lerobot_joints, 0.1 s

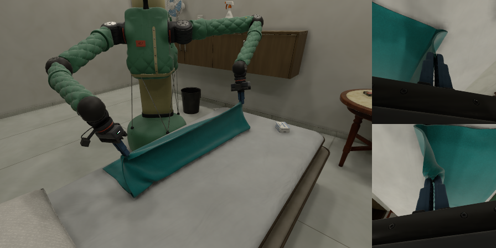R joints 74 19 -83 60 98 -75 -110, 962 -16 170, -11 37 -92, -57 -78 -25, 5. L joints 62 105 -94 133 56 -51 0, 438 592 164, 30 7 -95, 61 75 25, 4. Torso joints 375. Camera 1639 200 614, -90 3 -44, 4 100 -2
{"right_j1.pos": 74.5, "right_j2.pos": 19.3, "right_j3.pos": -82.6, "right_j4.pos": 59.5, "right_j5.pos": 97.7, "right_j6.pos": -75.2, "right_j7.pos": -110.3, "right_grip.pos": 4, "left_j1.pos": 62.1, "left_j2.pos": 104.7, "left_j3.pos": -94.2, "left_j4.pos": 132.5, "left_j5.pos": 55.9, "left_j6.pos": -50.6, "left_j7.pos": 0.4, "left_grip.pos": 4, "t1.pos": 375.3}

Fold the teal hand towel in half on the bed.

{"right_j1.pos": 73.4, "right_j2.pos": 21.2, "right_j3.pos": -82.6, "right_j4.pos": 61.2, "right_j5.pos": 99.5, "right_j6.pos": -74.9, "right_j7.pos": -118.0, "right_grip.pos": 0, "left_j1.pos": 61.2, "left_j2.pos": 104.8, "left_j3.pos": -96.7, "left_j4.pos": 134.5, "left_j5.pos": 48.7, "left_j6.pos": -49.5, "left_j7.pos": 5.7, "left_grip.pos": 0, "t1.pos": 373.7}
